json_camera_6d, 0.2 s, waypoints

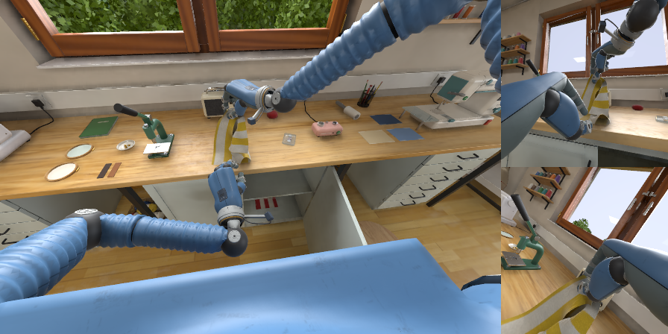R -98 -253 774, -39 26 88, -55 -83 -1, 0, tips 31 63 197, 31 89 199, 11 72 101, -18 69 90. L -58 18 733, 16 -26 95, 53 84 14, 7, tips 27 -50 197, 30 -96 199, 11 -70 118, -18 -65 105. Head -8 46. Camera 1414, 0 -69 -73
{"right": {"position": [-0.098, -0.253, 0.774], "rotation": [-0.733, 0.492, -0.469, -0.554, -0.832, -0.006], "gripper": 0.000, "thumb": [0.031, 0.063, 0.197], "index": [0.031, 0.089, 0.199], "middle": [0.011, 0.072, 0.101], "ring": [-0.018, 0.069, 0.090]}, "left": {"position": [-0.058, 0.018, 0.733], "rotation": [0.834, -0.482, -0.270, 0.529, 0.836, 0.143], "gripper": 0.007, "thumb": [0.027, -0.050, 0.197], "index": [0.030, -0.096, 0.199], "middle": [0.011, -0.070, 0.118], "ring": [-0.018, -0.065, 0.105]}, "head": [-0.139, 0.804]}

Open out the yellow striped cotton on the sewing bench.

{"right": {"position": [-0.098, -0.253, 0.774], "rotation": [-0.733, 0.492, -0.469, -0.555, -0.832, -0.006], "gripper": 0.000, "thumb": [0.030, 0.088, 0.187], "index": [0.034, 0.064, 0.188], "middle": [0.011, 0.072, 0.101], "ring": [-0.018, 0.069, 0.090]}, "left": {"position": [-0.037, -0.019, 0.776], "rotation": [0.706, -0.648, -0.288, 0.702, 0.694, 0.160], "gripper": 0.012, "thumb": [0.026, -0.048, 0.199], "index": [0.028, -0.102, 0.200], "middle": [0.011, -0.070, 0.120], "ring": [-0.018, -0.064, 0.107]}, "head": [-0.140, 0.804]}
